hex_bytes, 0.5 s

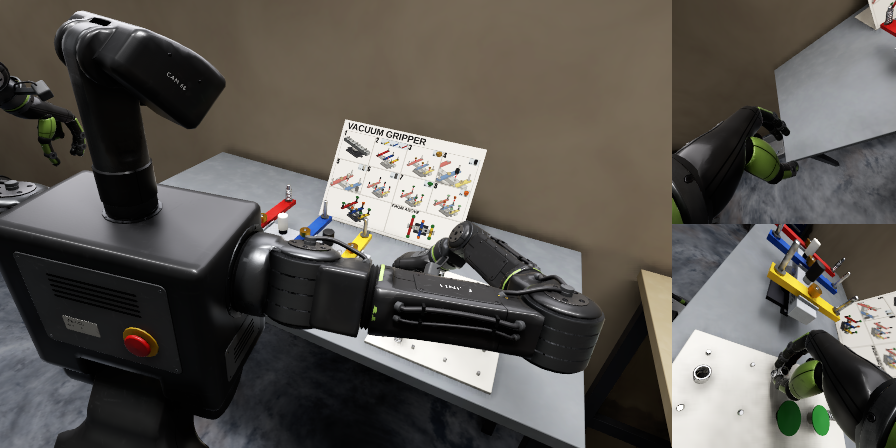R 195 631 715, 0 100 0, -75 0 66, 10, tips 15 34 124, 24 58 125, 6 61 125, -10 40 64, -21 39 58. L -567 395 856, 0 100 0, -25 0 -97, 42, tips 15 -19 124, 23 -76 125, 6 -76 125, -10 -40 66, -21 -39 59. Base. Camera 660, 3 53 85, 100 -6 0

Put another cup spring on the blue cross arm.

7F4893649800800800FFF8008008007F97F47F98017F07F980280B7C47FE8017CC8008008008008008008E7800800800800800800800800800800800800800800800800800800
